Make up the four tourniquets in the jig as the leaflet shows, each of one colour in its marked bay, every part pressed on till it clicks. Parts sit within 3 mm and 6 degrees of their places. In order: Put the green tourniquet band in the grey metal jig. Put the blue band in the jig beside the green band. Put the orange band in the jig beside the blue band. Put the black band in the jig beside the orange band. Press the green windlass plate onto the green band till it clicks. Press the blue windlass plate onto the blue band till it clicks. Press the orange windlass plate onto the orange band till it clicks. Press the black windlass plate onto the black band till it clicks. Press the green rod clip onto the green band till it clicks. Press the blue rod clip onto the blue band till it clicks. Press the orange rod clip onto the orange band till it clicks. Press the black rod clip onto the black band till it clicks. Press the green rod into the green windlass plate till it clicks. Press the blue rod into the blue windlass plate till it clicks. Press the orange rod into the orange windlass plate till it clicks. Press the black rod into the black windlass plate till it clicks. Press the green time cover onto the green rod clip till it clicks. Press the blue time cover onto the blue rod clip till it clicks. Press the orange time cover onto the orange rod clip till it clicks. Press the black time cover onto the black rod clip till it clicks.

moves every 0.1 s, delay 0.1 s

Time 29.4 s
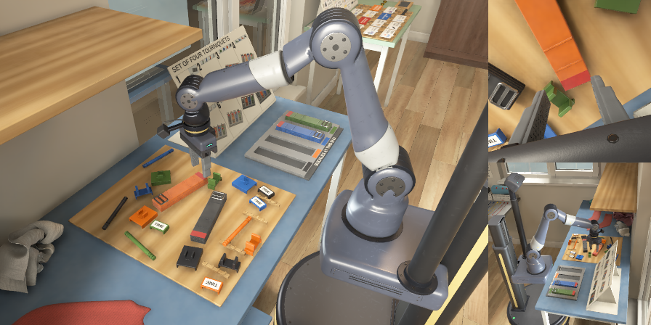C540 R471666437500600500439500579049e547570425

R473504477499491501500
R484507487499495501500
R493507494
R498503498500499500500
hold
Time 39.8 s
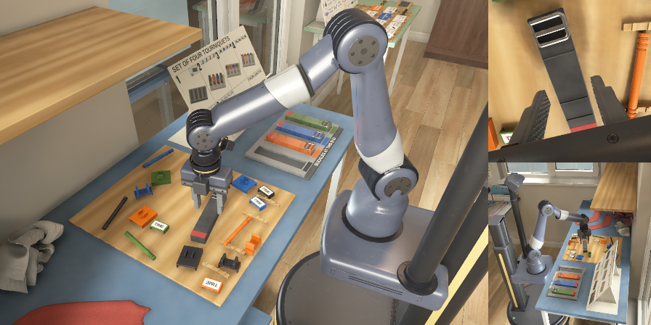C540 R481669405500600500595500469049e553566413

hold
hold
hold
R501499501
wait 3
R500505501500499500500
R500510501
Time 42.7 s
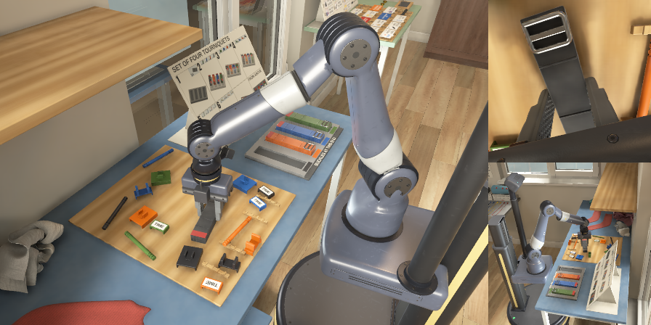C540 R481673405500600500595500470037e552567413

R515471519500512500500
R525481531500521500500
R531494539500529500500
R531499540500533500500
R529501538500533499500
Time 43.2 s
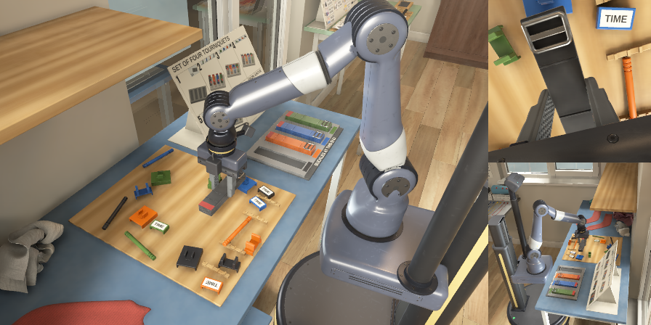C540 R493664420500600500578500437037e567561418

R527501536500533499500
R527501535500533500500
R527501534501533500500
R527501534501533500500
R528501534500534500500
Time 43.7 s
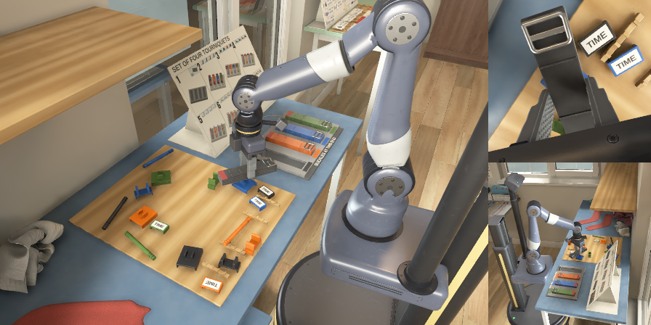C540 R506664437500600500532500405037e576560420

R528500534500533499500
R529500537501533499500
R530501539501532500500
R529504537501527500500
R525507533500521499500
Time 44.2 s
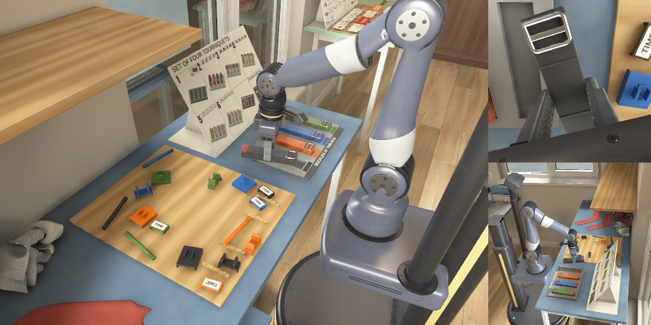C540 R524665458499600500464499407037e584559421

R516510523500513499500
R508512512501506500500
R503508504501502500500
hold
hold
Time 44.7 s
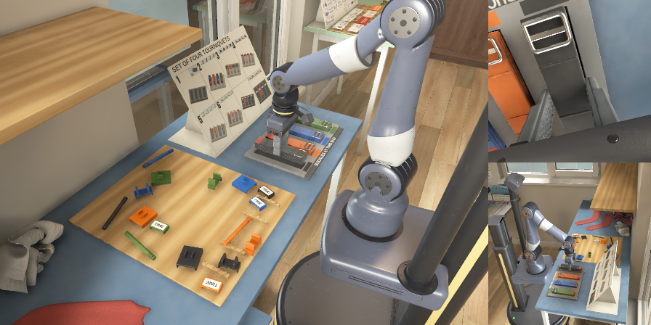C540 R531670466500600500448500414037e582559424

hold
hold
R500500500
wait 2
R499505500
R499510500500500499500
R500511500
R501509500
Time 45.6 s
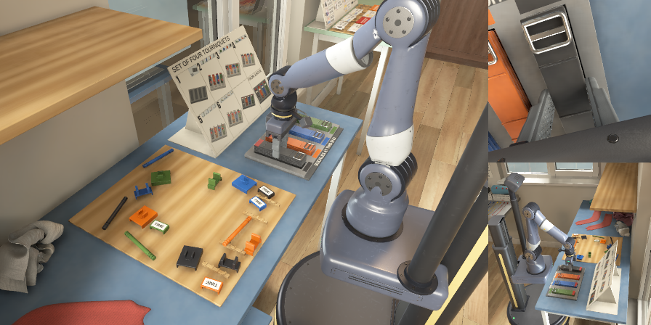C540 R530673466501600500448500414037e580559425

R501507500
R500505500
R500504500
R500504500
hold
hold
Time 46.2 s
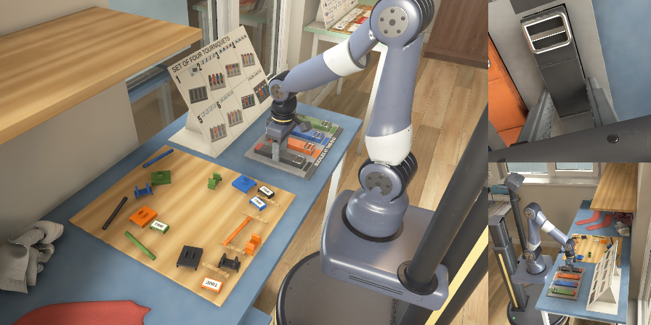C540 R530676466500600500448500414037e578560427

R501504500500500500520
hold
hold
hold
hold
hold
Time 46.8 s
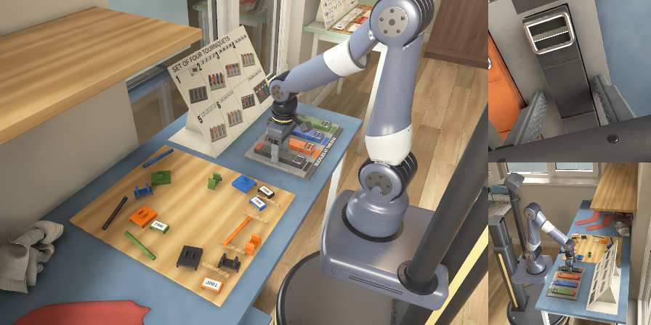C540 R531676467500600500448500414056e578560427

R499497499
R497488498
R488480496501498500500
R474479492500495500500
R459485488500492500500
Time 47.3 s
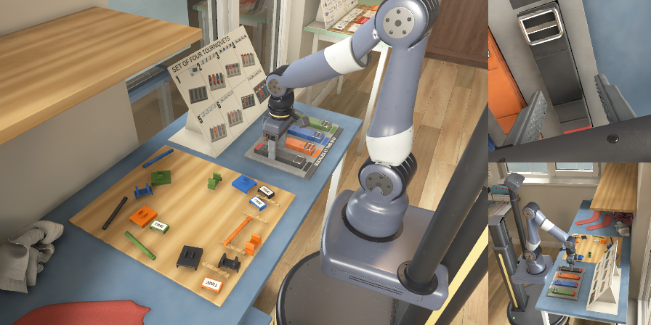C540 R525669464500600501451501413057e579559425

R448492485500489500500
R443497483499486500500
R442499483499484500500
R440499483500483501500
R441499483500483501500
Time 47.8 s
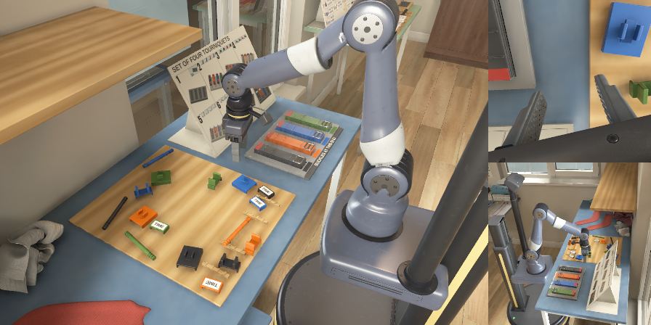C540 R494667456501600501476501403057e560564429

R441499483499483501500
R441499484499484501500
R442498484500484501500
R442498484500485501500
R447499486499487501500
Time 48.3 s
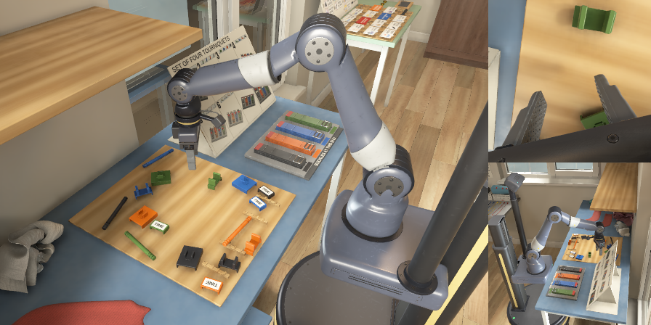C540 R461666447500600500507500400057e537577429

R454501487499490501500
R464503490500493501500
R478507494500496501500
R490507497
R497503499
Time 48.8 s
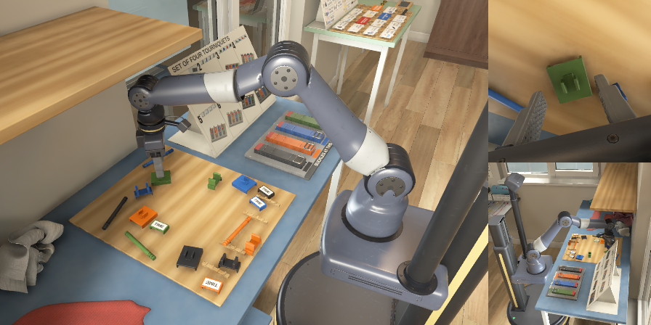C540 R444669443500600500518500402057e524588429

hold
R501499501500500500500
hold
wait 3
R502498500
R503498500
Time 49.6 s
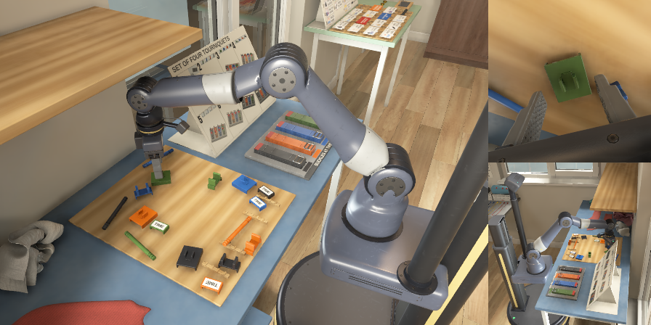C540 R443669443500600500518500402057e524588429

hold
hold
hold
R501506501500499500500
R501513501
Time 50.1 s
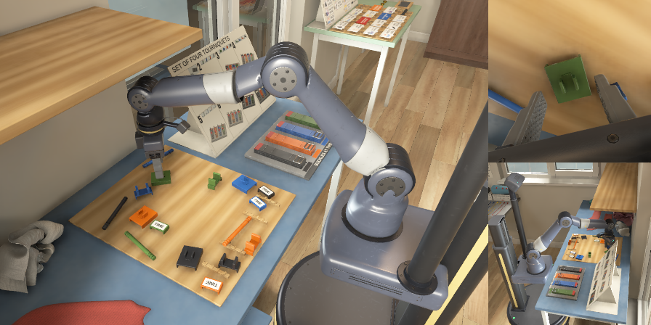C540 R444669443500600500519500402057e524588429

R501515501
R501513500
R501511500
R501507500
R501503500
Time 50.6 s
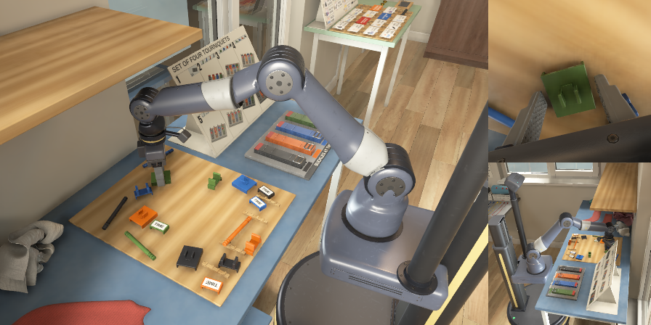C540 R444676443500600500519500402057e523590429

hold
hold
R501499500500500501460
R501499500500500501460
R501499500500500500460
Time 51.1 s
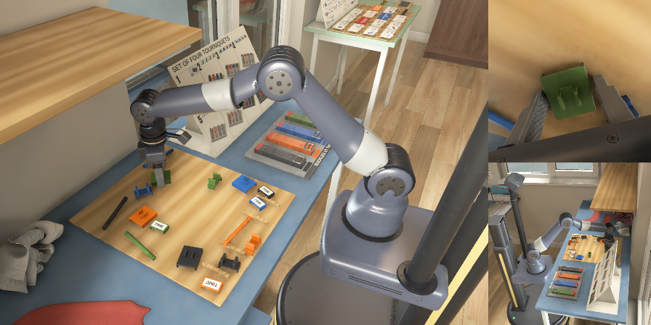C540 R444677443500600500519500402050e523590429

R501499501500500500460
R501499501500500500490
R502499500500500500490
R501500500500500500490
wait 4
R502490500
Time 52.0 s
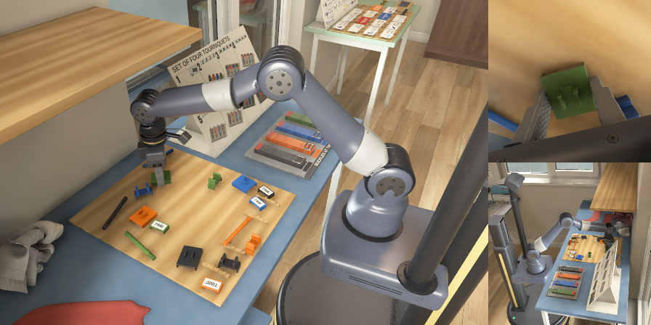C540 R444677443500600500519500402045e523590429

R504480501
R515473505500501500500
R528474510500503500500
R543483514500505500500
R554494517500507500500
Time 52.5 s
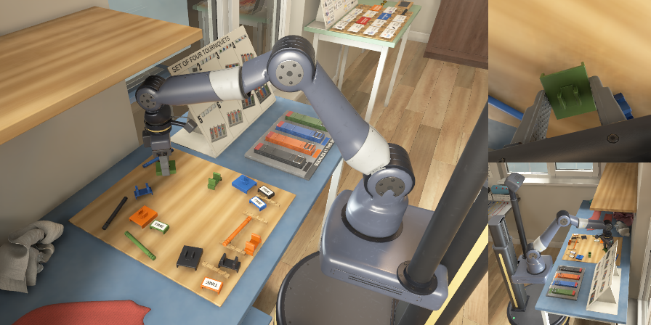C540 R452667446499600500516500401045e534579429

R559498518500509500500
R560499518500509499500
R560499520500509499500
R559499522500510499500
R558499524500511499500
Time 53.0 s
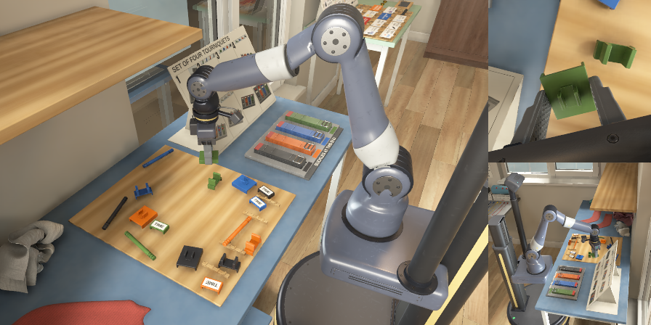C540 R484666455499600500500500400045e557566430

R556499525500511500500
R554499528500511500500
R552499531501511499500
R551500534501511499500
R549500536500511499500
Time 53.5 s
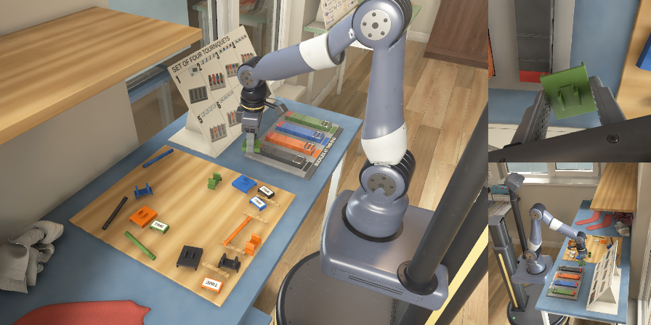C540 R515666470499600500479500402045e574561429

R547499540500511499500
R545499542501511499500
R542499543501510499500
R541499544500509499500
R542499546500509499500
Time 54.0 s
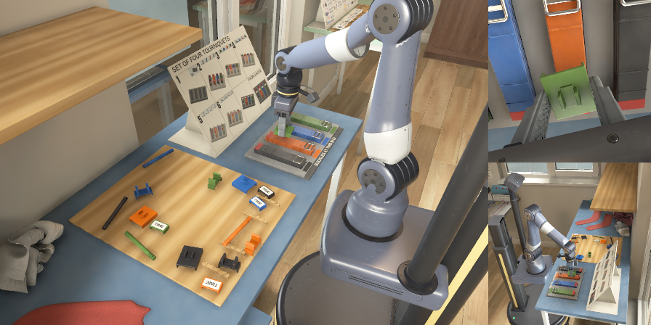C540 R537666489500600500461500408045e579560432

R541500545501508499500
R537500541501506500500
R532502535501505500500
R522505524
R511508513500502499500
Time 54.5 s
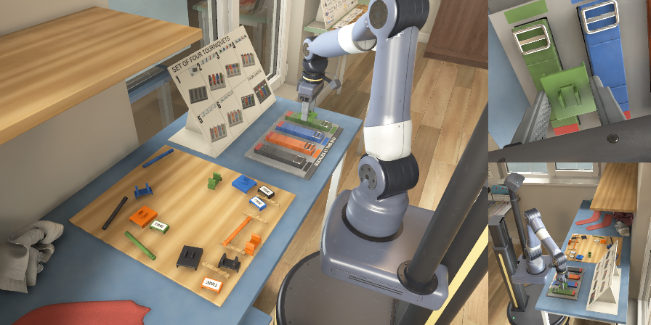C540 R559666510499600500449499414045e582562442

R504506506
R501502502
hold
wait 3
R499500500
hold
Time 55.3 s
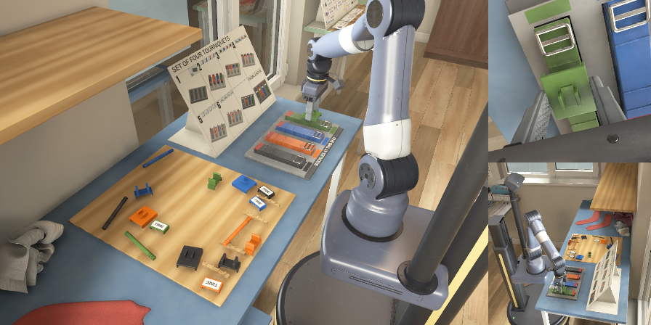C540 R562669513500600500448500415045e582563446

hold
hold
R499503500501500501500
R499507500501499502500
R500509499
R501508499
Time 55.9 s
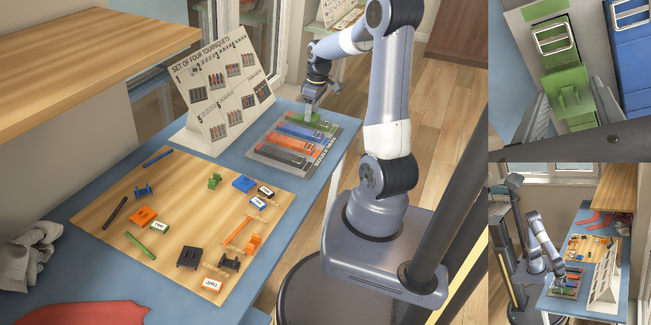C540 R561671513498600500448500414045e582564446

R501508499
R500508500
R500506500
R500505500
R500500500
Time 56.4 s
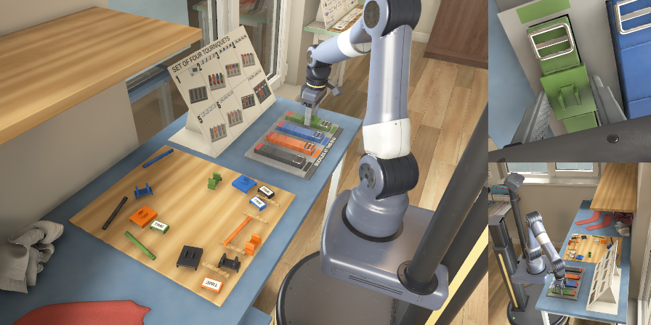C540 R561674513499600500448500414045e581564448

R500495500
R500494500
hold
hold
hold
R500502499
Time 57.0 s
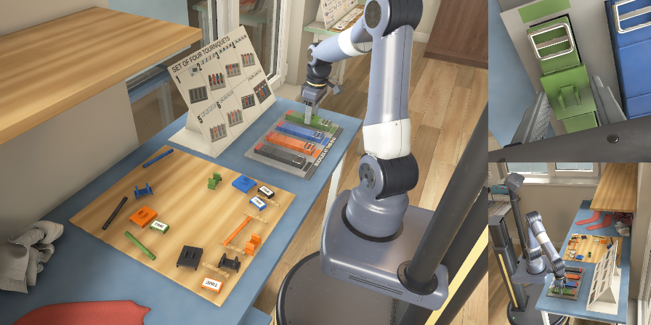C540 R561672513498600500448500414045e582564447

R500505499
hold
R500501500500500500514
R500500500501500500512
hold
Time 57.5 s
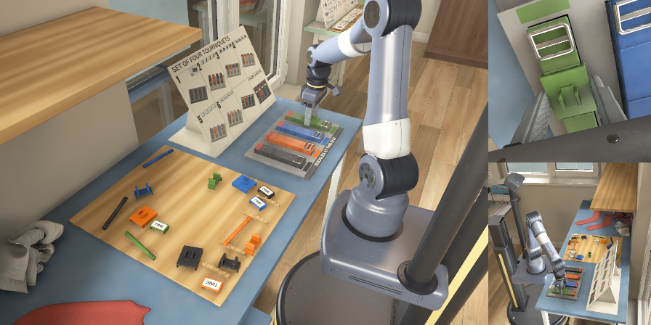C540 R561674513499600501448500414050e581564448

hold
R500498500
R500491499
R498482497
R492475489
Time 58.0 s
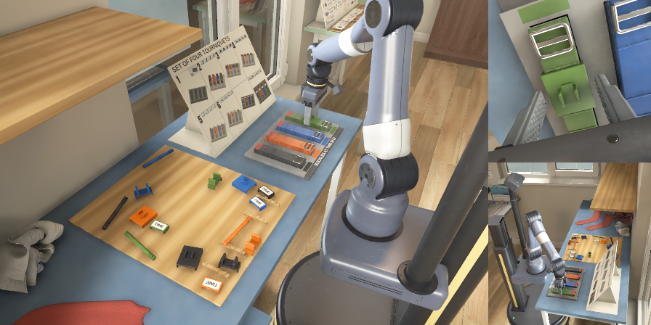C540 R561671513499600501448500414057e582564447

R485474478499501500500
R476484466499502500500
R468495457500502500500
R465501453500503500500
R465502451499503500500
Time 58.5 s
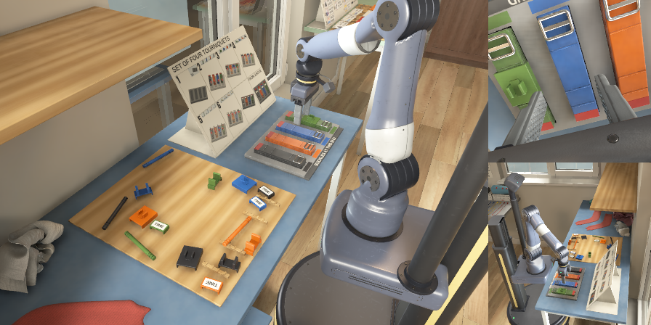C540 R546663494499600502445501416057e583560431

R465502452499503500500
R465502452499504501500
R465503452499504501500
R465503451499504500500
R465502451499504500500
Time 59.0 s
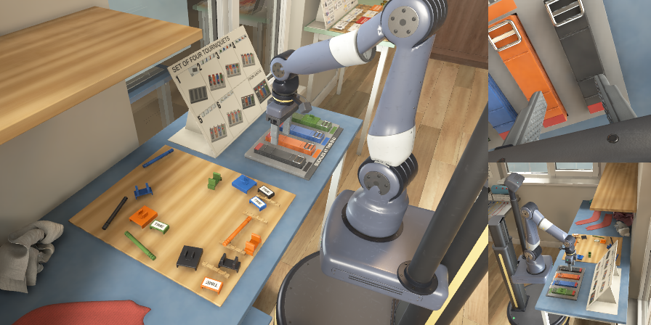C540 R527664468500600501440501420057e582559424

R465502451499503500500
R465502452499503500500
R466502453499503501500
R470503458499502501500
R475505465499502500500
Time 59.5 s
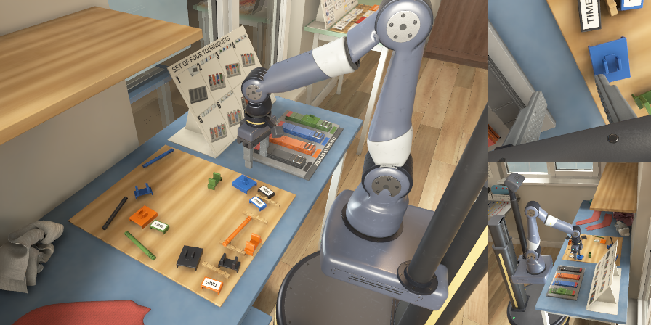C540 R508665443500600501436501424057e575560421

R483508478
R491510488
R497507495499500501500
hold
hold
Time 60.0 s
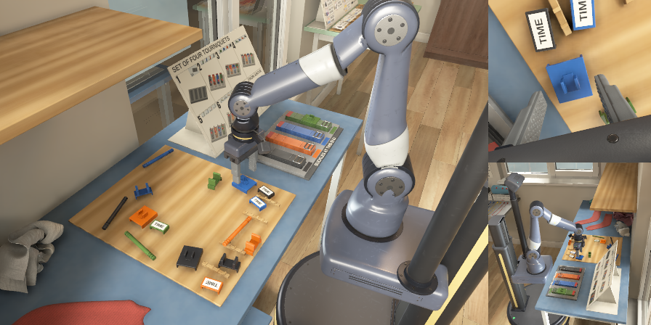C540 R503669436500600500435500424057e570561421

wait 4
R501499501
hold
hold
hold
R500507500
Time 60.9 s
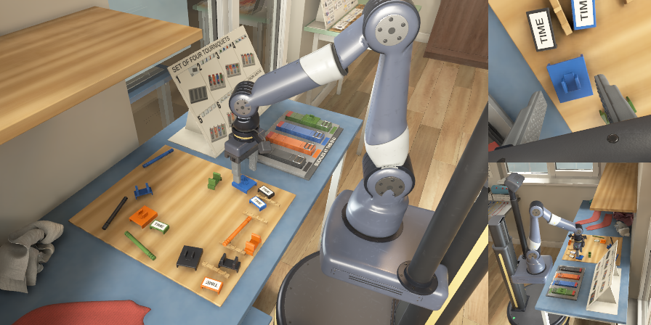C540 R503669436500600500435500424057e571561421

R500514500500501500500
R500516500
R500514500
R500511500
R500508500
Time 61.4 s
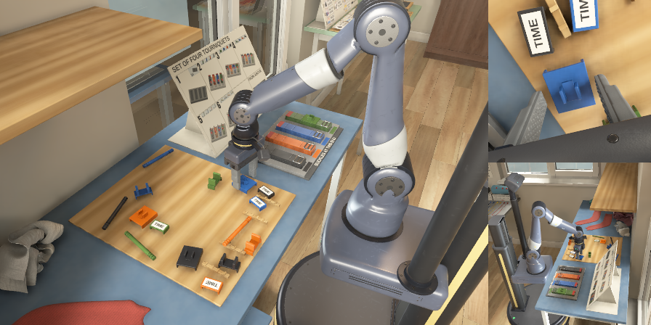C540 R503676436500600500434500425057e566562422

R500504500
hold
hold
R501499500499500500460
R501500500499500500460
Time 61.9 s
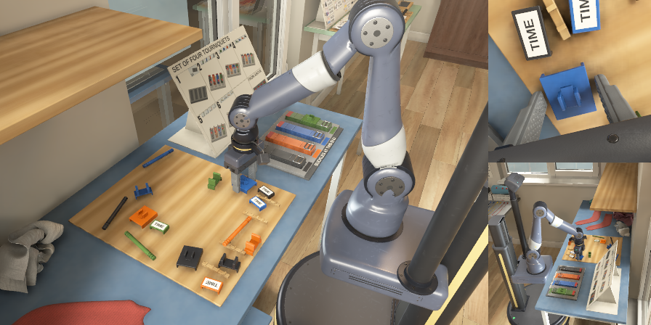C540 R503677436500600500434500425056e565562423

R500500501500500500460
R500500501500500500460
R500500501500500500490
R501500500500500500490
R501500500500500500490
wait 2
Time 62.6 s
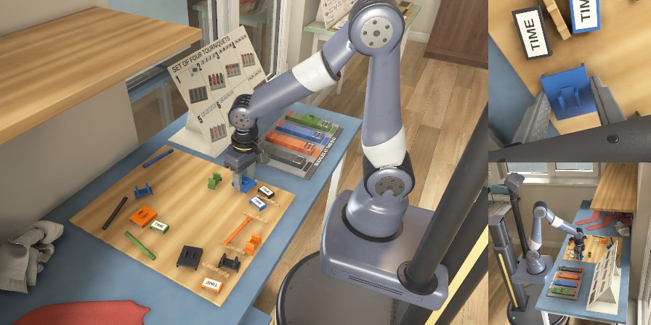C540 R503677436500600499434500425045e565562423

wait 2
R501490501
R504480504
R513476516500499500500
R522479530500498500500
R531487541500497500500
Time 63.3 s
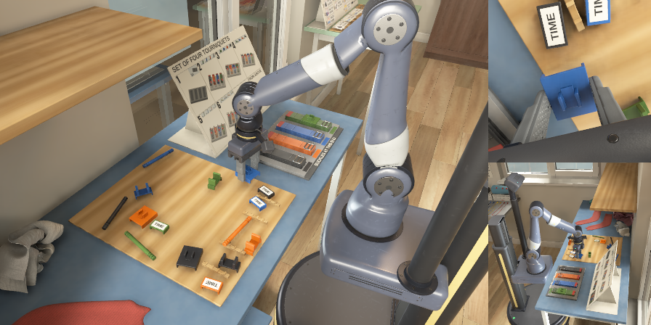C540 R508668443500600499435499424045e574560422

R537495547501496500500
R539498550501496500500
R539498551501496499500
R539498551501495499500
R540499550501495499500
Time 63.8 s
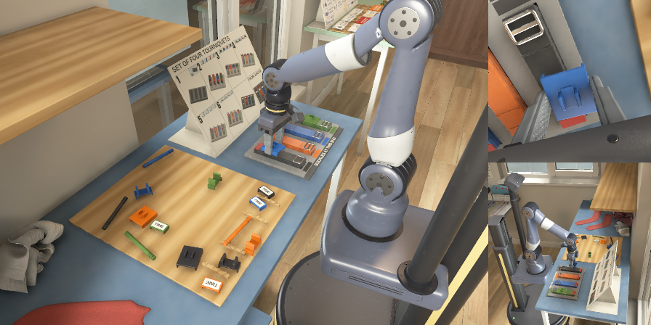C540 R527666467499600499441499420045e581559424

R540499550501495499500
R539498550501496499500
R534499544501497499500
R530501538501497499500
R520505526
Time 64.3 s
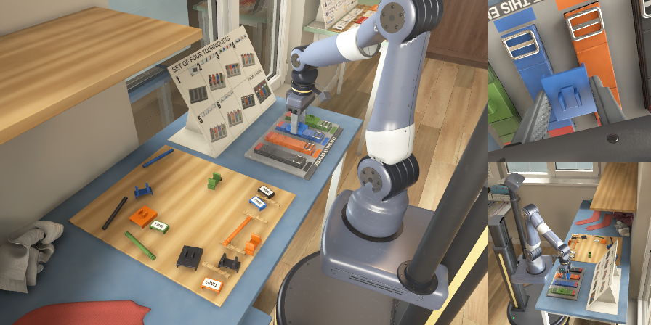C540 R548666491500600499447499415045e583560430

R511508515
R504507507
hold
R500500500
hold
R500500500
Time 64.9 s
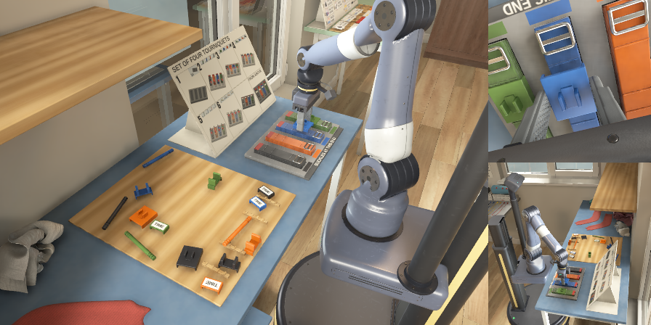C540 R552668497500600500448500415045e582561435

R500504499500499501500
R500508499
R500509499
R499509500
R500508500
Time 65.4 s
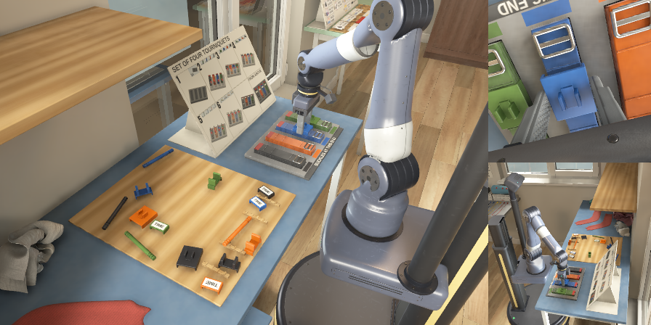C540 R552672497499600500448500414045e581561437

R500508500
R500507500
R500505500
R500500500
R501495500
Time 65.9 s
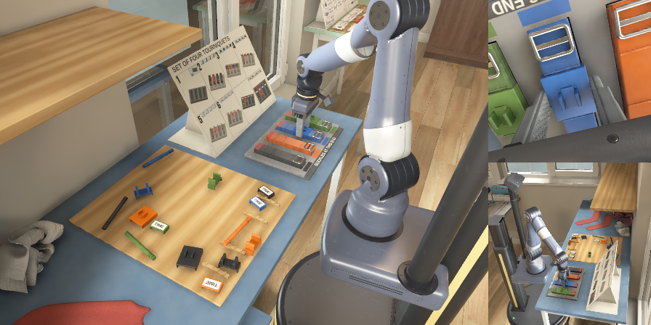C540 R552674497500600500448500414045e580561438

R501494500
hold
hold
hold
R500502500
R500504500
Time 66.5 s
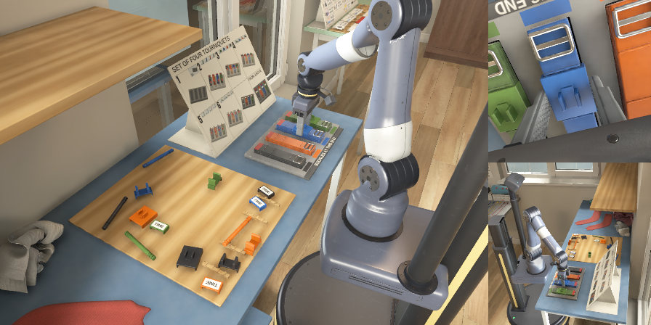C540 R552673497499600500448500414045e581561437

R500504500
R500502500500500500515
R500501500500500500510
hold
hold
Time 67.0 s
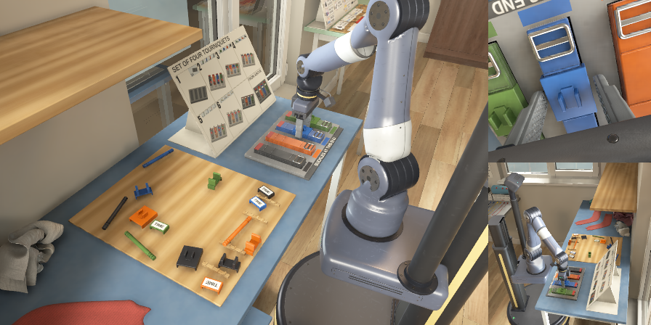C540 R552674497500600500448500414055e580561438

R500498499
R500490499
R499481499
R494471496500498500500
R486467489500496500476
R473478477500493500500
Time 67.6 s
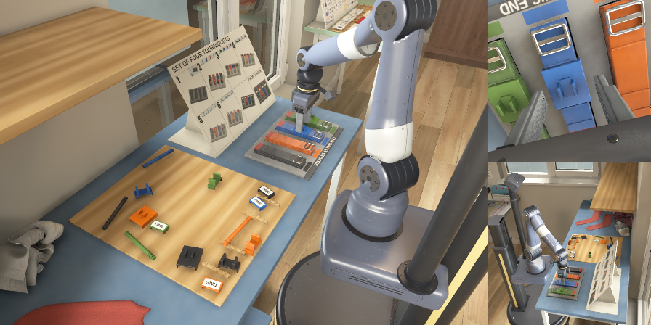C540 R550664495500600500450500413055e583560431

R461491467500489500500
R455499461500485500500
R455501461499484500500
R454502461499483501500
R454502462499481501500
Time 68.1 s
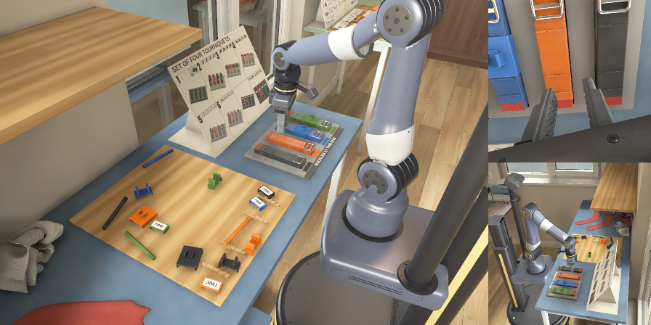C540 R528661477500600500473500404031e580559426

R454502462500480500500
R455502463500480500500
R454502462499479501500
R454502462499479501500
R454503461499479501500
